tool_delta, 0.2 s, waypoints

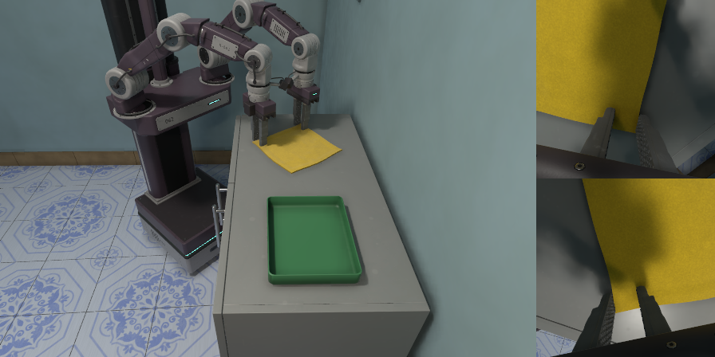R -28 604 969, 0 100 0, 58 0 -82, 30. L 112 603 1069, 0 100 0, -58 0 82, 30. Camera 1421, 0 62 78, 100 0 0

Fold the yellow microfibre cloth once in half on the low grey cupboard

R500500503 L500500503
